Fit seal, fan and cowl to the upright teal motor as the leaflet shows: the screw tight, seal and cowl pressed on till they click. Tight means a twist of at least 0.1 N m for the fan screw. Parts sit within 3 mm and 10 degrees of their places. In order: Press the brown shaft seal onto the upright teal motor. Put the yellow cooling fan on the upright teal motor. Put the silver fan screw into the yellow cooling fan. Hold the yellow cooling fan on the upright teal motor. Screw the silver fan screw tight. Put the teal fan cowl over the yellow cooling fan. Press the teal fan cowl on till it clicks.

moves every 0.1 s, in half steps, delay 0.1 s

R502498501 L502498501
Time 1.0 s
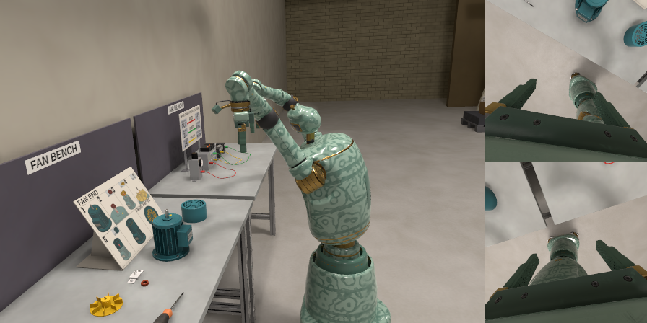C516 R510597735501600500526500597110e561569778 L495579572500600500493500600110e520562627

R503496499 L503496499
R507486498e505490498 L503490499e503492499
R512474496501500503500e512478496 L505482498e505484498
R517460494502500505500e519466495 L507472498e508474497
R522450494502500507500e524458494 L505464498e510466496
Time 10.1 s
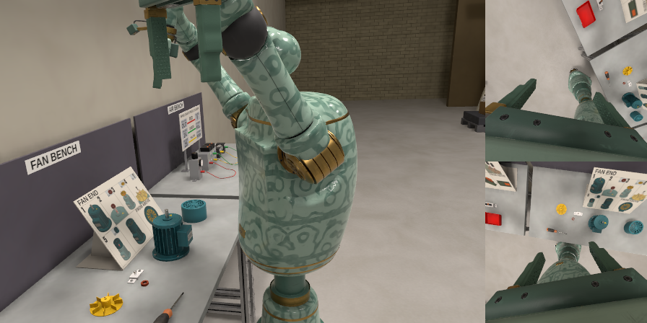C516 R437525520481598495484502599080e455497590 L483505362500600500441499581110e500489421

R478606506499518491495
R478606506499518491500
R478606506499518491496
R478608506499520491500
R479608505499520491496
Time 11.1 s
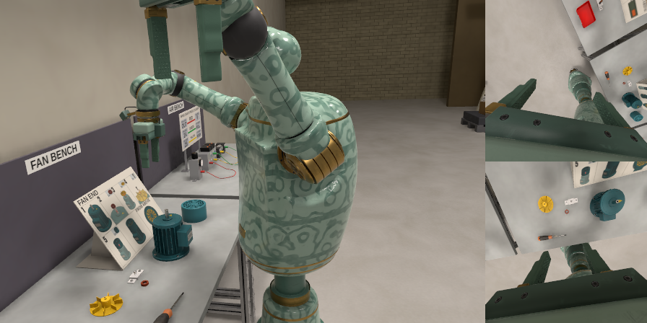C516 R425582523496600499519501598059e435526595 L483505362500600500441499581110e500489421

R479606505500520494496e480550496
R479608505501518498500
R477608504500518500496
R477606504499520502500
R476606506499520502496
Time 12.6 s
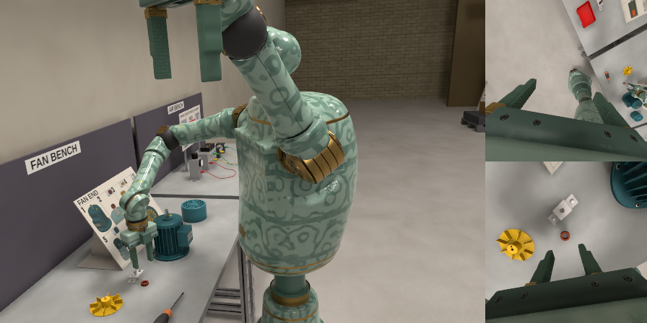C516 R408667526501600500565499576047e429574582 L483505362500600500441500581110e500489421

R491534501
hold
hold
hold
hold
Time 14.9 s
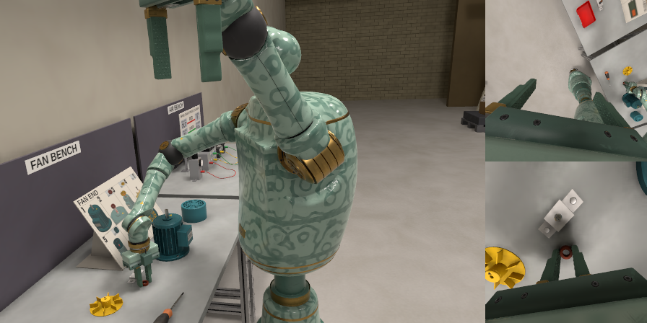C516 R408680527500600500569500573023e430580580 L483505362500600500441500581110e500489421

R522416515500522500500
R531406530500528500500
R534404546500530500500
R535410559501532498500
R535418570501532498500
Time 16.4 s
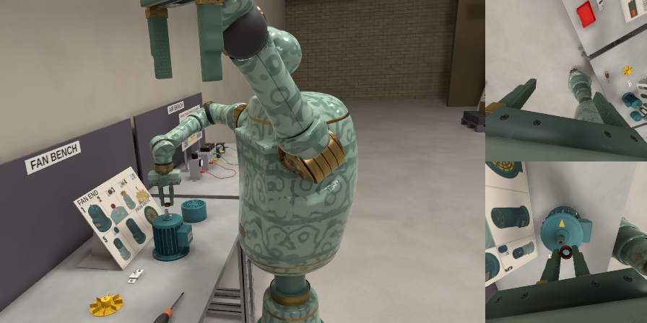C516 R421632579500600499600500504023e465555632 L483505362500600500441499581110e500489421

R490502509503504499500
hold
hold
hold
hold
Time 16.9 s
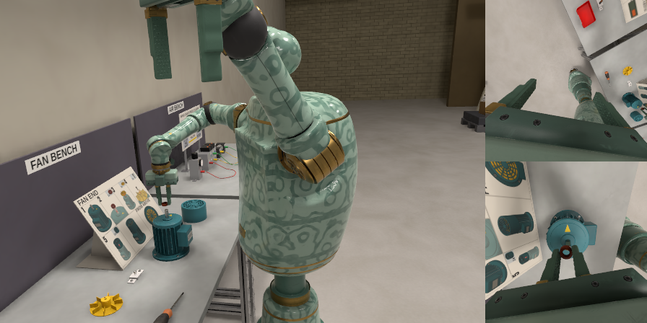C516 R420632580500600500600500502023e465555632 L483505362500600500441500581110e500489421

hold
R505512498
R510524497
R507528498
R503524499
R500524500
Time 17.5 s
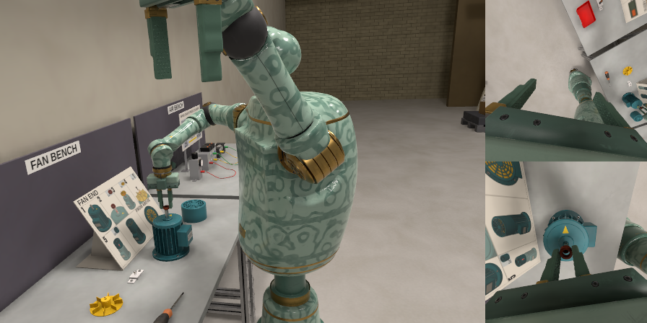C516 R421637580500600500600500502024e464556632 L483505362500600500441500581110e500489421

R502526501500500500490
R502530501500500500490
R502534501498500499490
R501542503499500497490
R503542503501500498490
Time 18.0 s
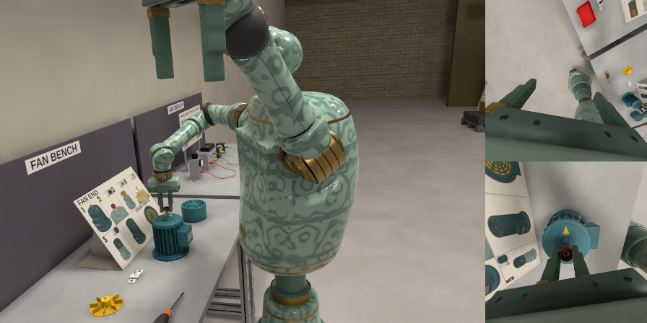C516 R421640579499600500600501502024e463557631 L484505362499600500441499581110e500489421

R503538503501500496490
R503530503499500497490
R503522503499500497500
hold
R501502503
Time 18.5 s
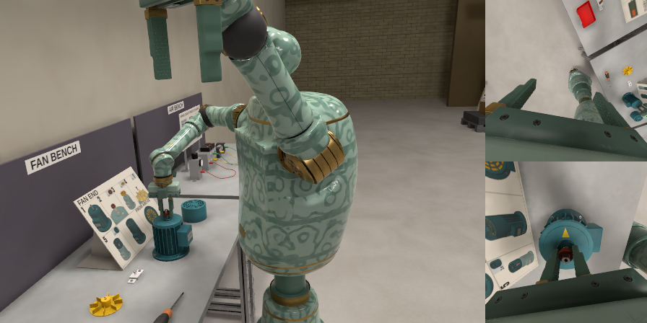C516 R421645579500600499600500503024e461558630 L483505362500600500441500581110e500489421

hold
hold
hold
R501498503500500500510
R501498503500500500506
hold
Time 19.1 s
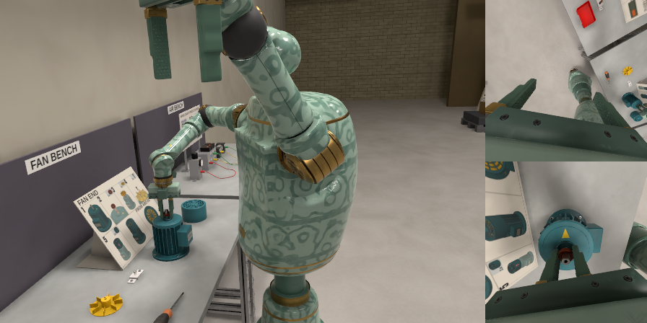C516 R421645580500600500600500502035e462558630 L483505362500600500441500581110e500489421

hold
R500498500502500501469
hold
hold
R502506501
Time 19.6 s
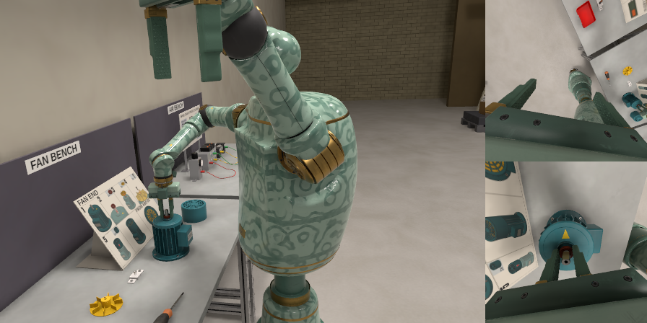C516 R421645580500600500600500503025e462558630 L483505362500600500441500581110e500489421

R503514499
R503518499
R502524501e490502494
R503524499499500497500e490500494
hold
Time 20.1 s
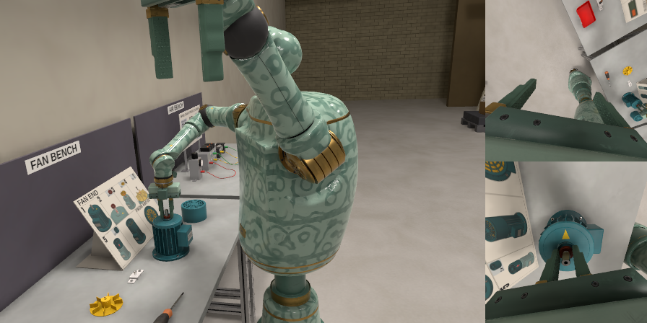C516 R421645580499600500600501502025e461557630 L484505362499600500441499581110e500489421

hold
hold
R503510499
R503498499
R503496499
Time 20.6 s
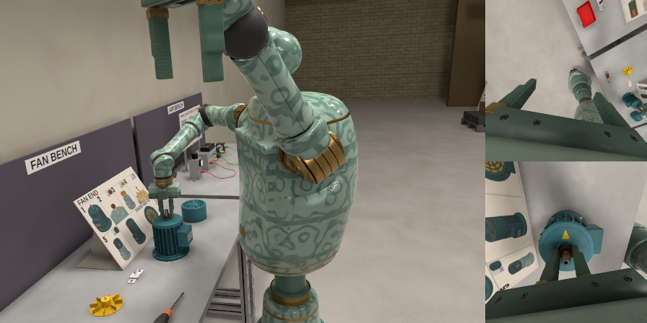C516 R421645580500600500600500502025e461557630 L483505362500600500441500581110e500489421

R503494499
hold
hold
R501494498500500500515
hold
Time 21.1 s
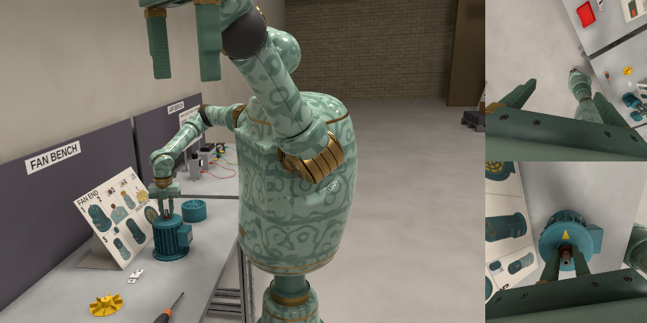C516 R421645580500600500600500502039e461557630 L483505362500600500441500581110e500489421

hold
R502500501
R501496503
R502474501
R501448496
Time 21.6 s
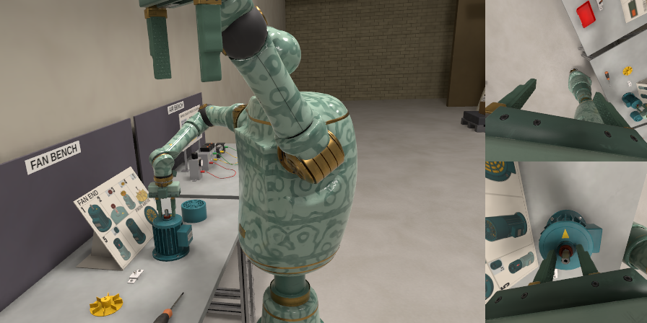C516 R421643580500600500600500502040e462557631 L483505362500600500441500581110e500489421

R505432483
R510428463
R518436434
R522450412
R522474416
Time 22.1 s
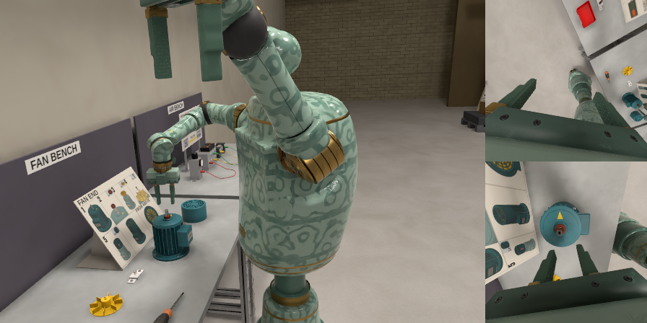C516 R424626567499600500600501502040e458554628 L483505362500600500441500581110e500489421

R517492436e453490466
R511502466498500499500
hold
R503500499
hold
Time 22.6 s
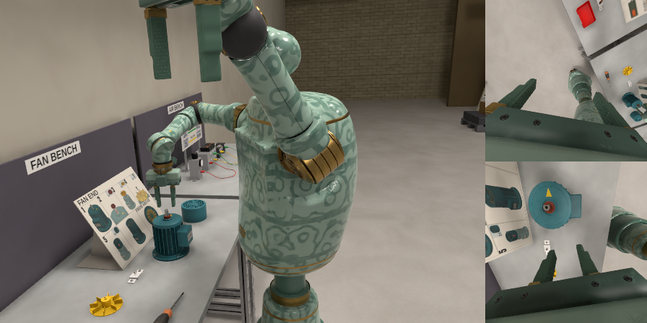C516 R426625559500600500600500502040e452553624 L483505362500600500441500581110e500489421

hold
hold
B502500497
B507500489
B514499478
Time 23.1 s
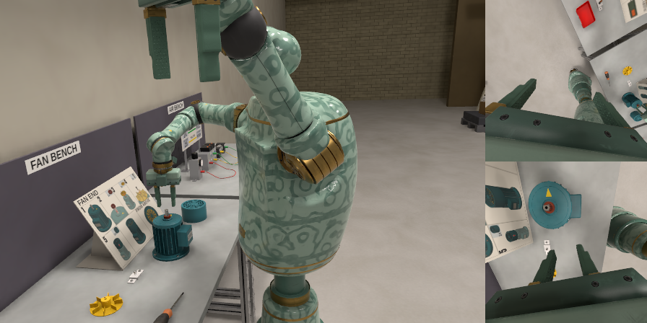C516 R426625560499600500600501501040e452553625 L481505363499600500442499582110e498489421

B519499470
B521499467
B520499468
B516499475
B509499486
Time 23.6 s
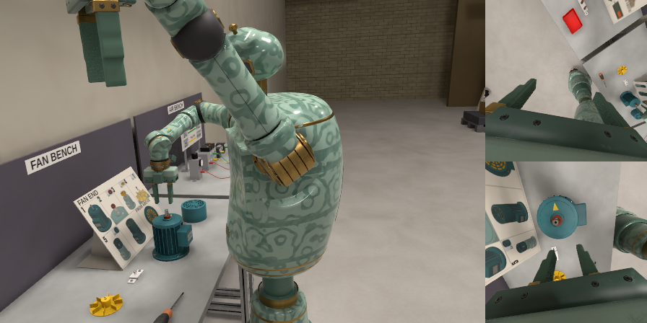C516 R422625568500600500600500490040e456553630 L455505366500600500451500587110e479489423

hold
hold
hold
hold
hold
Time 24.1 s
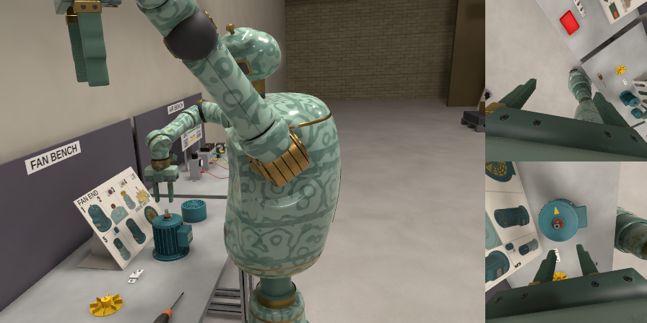C516 R422625569500600500599500489040e456553630 L454505367500600500452500588110e478489423

hold
hold
R488502476
R475508449500500500503
R461518424
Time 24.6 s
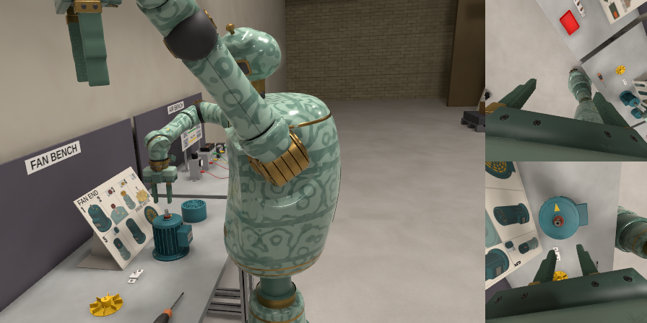C516 R420626564500600500599500490040e451553627 L454505367500600500452500588110e478489423

R455526413
R453534408
R454540411
R453544412497500501500
R453548412
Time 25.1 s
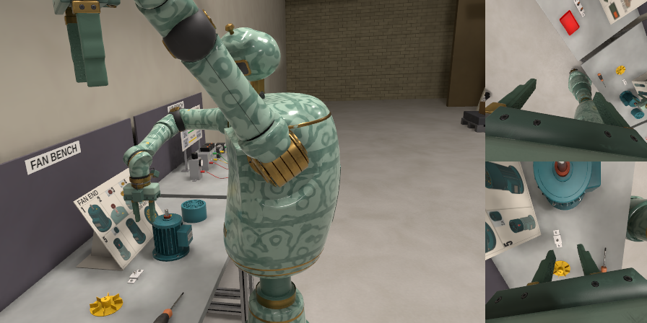C516 R407635542500600501599500490043e431558606 L454505367500600500452500588110e478489423

R456552416
R456554416499500502503
R456556416
R457556418497500501500
R458560421
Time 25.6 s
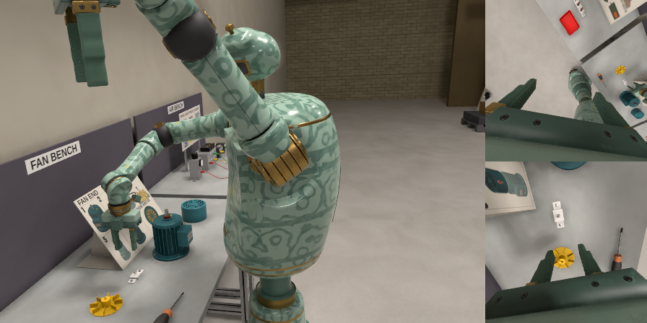C516 R396650520501600500599500490046e423568581 L454505367500600500452500588110e478489423

R457564423
R460568426499500502500
R463568431
R469562447
R479550466499500502500
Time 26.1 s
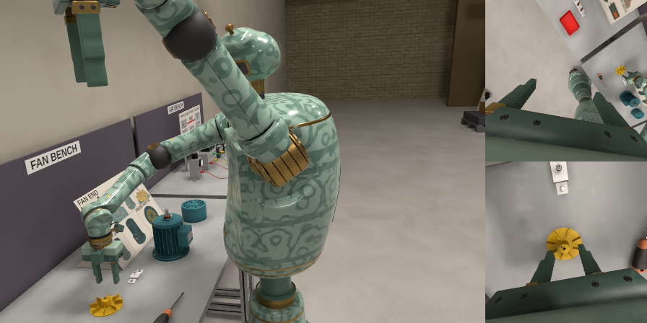C516 R386667501501600500599499490046e425581554 L454505367500600500452500588110e478489423

R489530485
hold
hold
hold
hold
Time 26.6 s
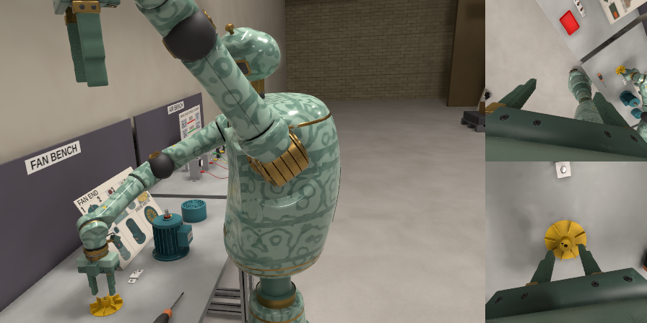C516 R385670499500600500599500490046e427584549 L454505367500600500452500588110e478489423

hold
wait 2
R503514503
R502528505
R502534505
R502528501
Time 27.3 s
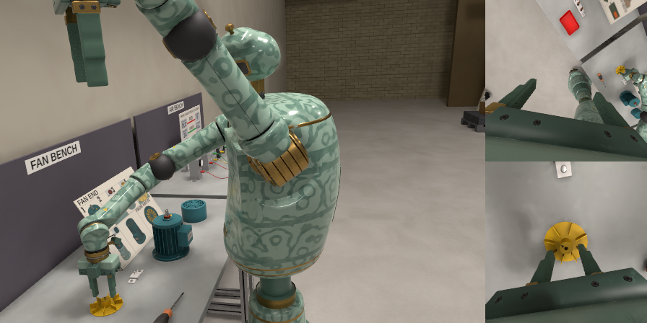C516 R385674500500600500599500490046e429587547 L454505367500600500452500588110e478489423

R502516501
hold
hold
R500500500500500500460
R500500500500500500460
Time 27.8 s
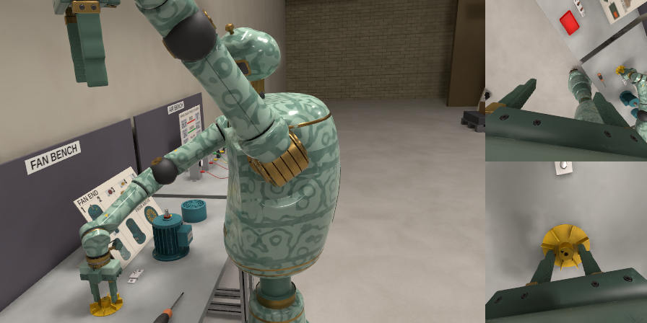C516 R385677500500600500599500490045e430588545 L454505367500600500452500588110e478489423

R502500501500500500469
hold
hold
hold
R502470505500504500500
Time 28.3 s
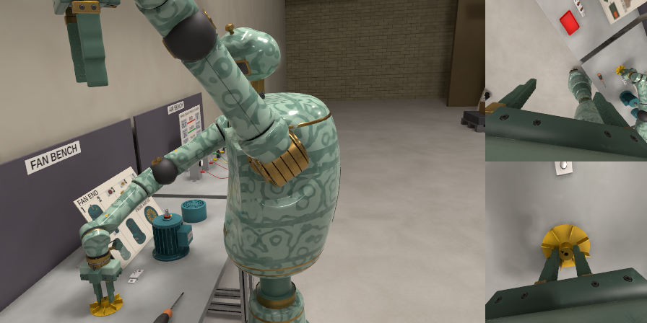C516 R385677500500600500599500490027e430588545 L454505367500600500452500588110e478489423

R507442516500510500500
R515420538500516500500
R526416560500520500500
R533416573501524498500
R537422579501524498500
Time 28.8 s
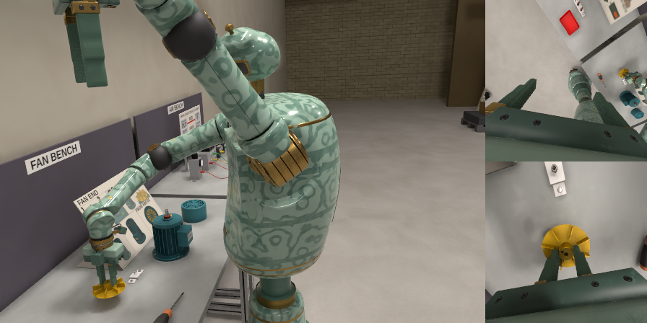C516 R389661509499600500597501478027e423575569 L454505367500600500452499588110e478489423

R538428584501524498500
R539434586501524498500
R541438592501524498500
R543440592501524498500
R543442592501524498500
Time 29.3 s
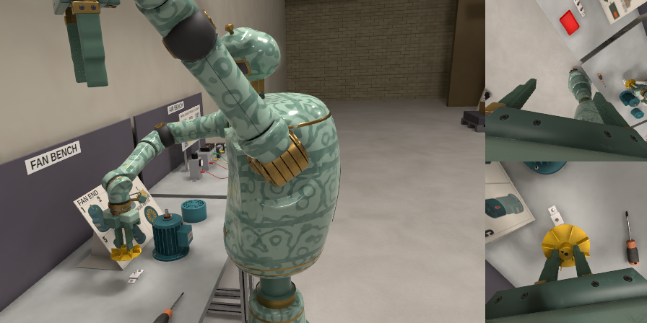C516 R399644531499600500590501457027e427564597 L454505367500600500452499588110e478489423

R542444594501524498500
R542448596501524498500
R543452597501524498500
R545456598501524498500
R546460600501524498500
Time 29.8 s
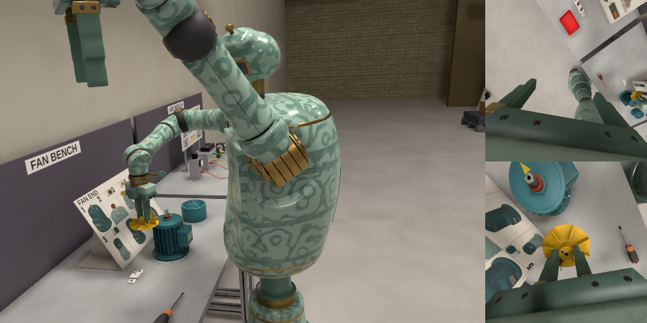C516 R410631555499600499579500439027e443556620 L454505367500600500452499588110e478489423

R546470600503524499500
R544480599503524499500
R536504579501520498500
R524522553500514500500
R513520527502508501500
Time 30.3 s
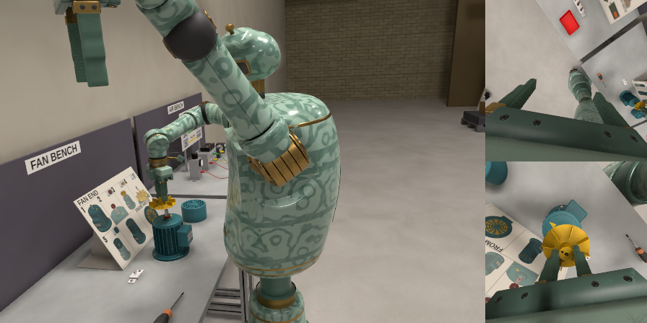C516 R420627578500600499566499425027e463555635 L454505367500600500452499588110e478489423

hold
hold
hold
hold
hold
hold
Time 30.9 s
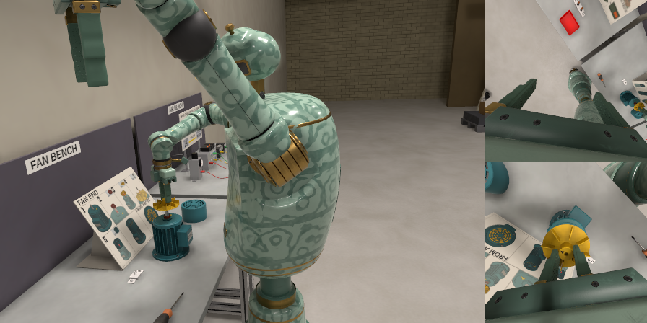C516 R421629580500600500564500423027e465556635 L454505367500600500452500588110e478489423

R498510499
R497522501
R499526502
R500522500
R501520498
R499522502500500500500
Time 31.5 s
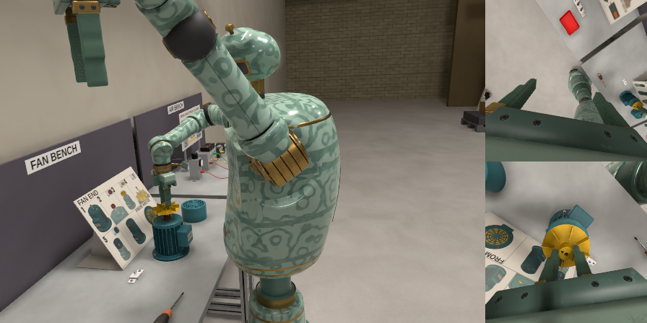C516 R421634580500600500564500423027e463557634 L454505367500600500452499588110e478489423

R500522500
R500520500
R500512500
hold
hold
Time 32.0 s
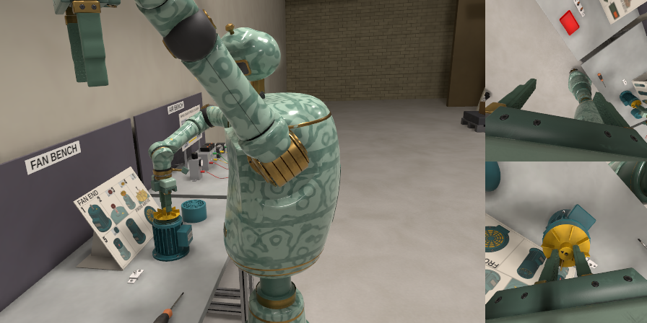C516 R421638580500600500564500423027e462558634 L454505367500600500452499588110e478489423

hold
R500502500500500500511
hold
hold
hold
R500486500
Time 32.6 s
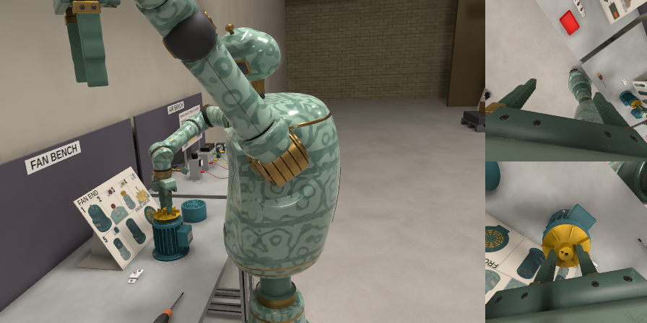C516 R421638580500600500564500423038e462558634 L454505367500600500452500588110e478489423

R500462500500498500500
R491448484500490500495
R475450456500478500500
R459474430500470500500
R451506416500468500500e413498442
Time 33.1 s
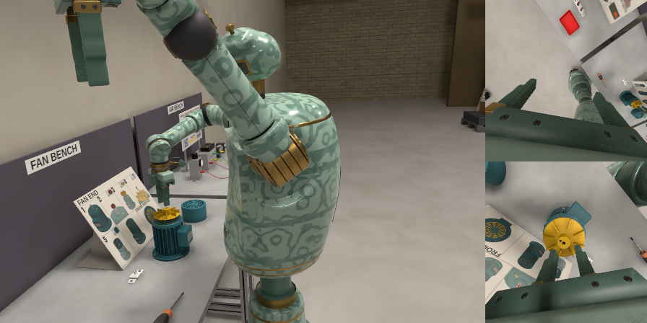C516 R417629574500600500572500431033e455556630 L454505367500600500452500588110e478489423

R452536414500468500496
R453552417500468500500
R457562423500468500500
R460570428499468502500
R462578433499468502500
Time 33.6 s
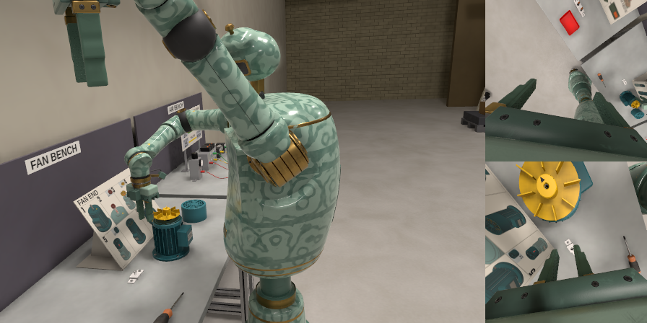C516 R405640553501600501589500454029e435562611 L454505367500600500452500588110e478489423

R465584441497468501500
R471590450497468501497
R477596461499468502500
R485592473499470502500
R493576486499476502500
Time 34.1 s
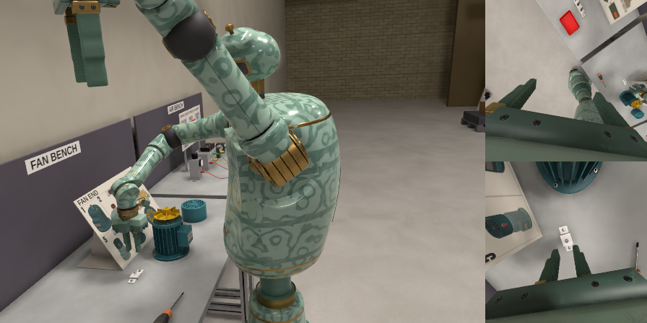C516 R397663539501600500598499482026e428575593 L454505367500600500452500588110e478489423

R498550495499484502500
R500524500
hold
hold
hold
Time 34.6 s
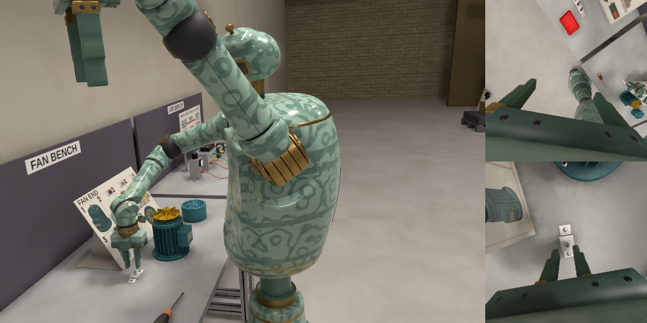C516 R396672538500600500600500491026e428579590 L454505367500600500452500588110e478489423

hold
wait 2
R503510503
R507520505
R507524505
R504522501
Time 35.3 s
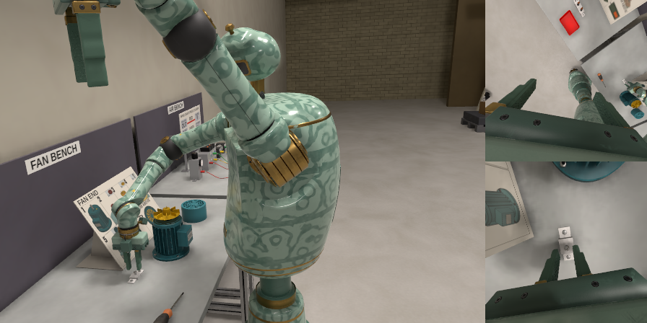C516 R397675539500600500600500491026e429581590 L454505367500600500452500588110e478489423

R500514500
hold
hold
R502498501500500500474
hold
